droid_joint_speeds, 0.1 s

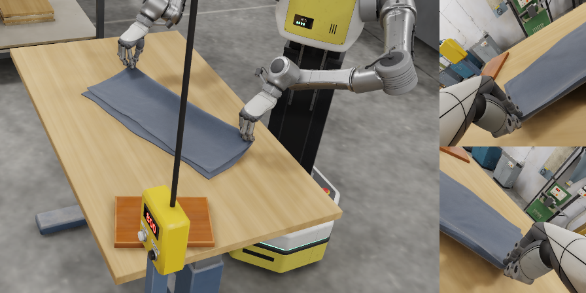R joints -52 59 22 132 32 -49 48, 300 -604 65, 3 -1 -100, 91 -41 3, 0, tips 17 39 135, 26 53 135, 7 53 135, -11 51 132. L joints 81 26 -104 116 27 -70 105, 525 -105 65, 4 -1 -100, -91 41 -4, 0, tips 17 -41 135, 26 -54 136, 5 -54 135, -11 -51 131. Torso joints 726. Camera 2057 150 1143, -79 -17 -59, -30 95 13

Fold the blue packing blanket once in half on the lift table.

[-0.04, -0.23, -0.17, -0.04, -0.22, 0.12, -0.09, 1.00, 0.000, 0.000, 0.000, 0.000, 0.000, 0.000, 0.000, 0.000, 0.000, 0.000, 0.000, 0.000, -0.20, -0.03, -0.11, 0.04, -0.26, -0.10, 0.09, 1.00, 0.000, 0.000, 0.000, 0.000, 0.000, 0.000, 0.000, 0.000, 0.000, 0.000, 0.000, 0.000, 0.000]
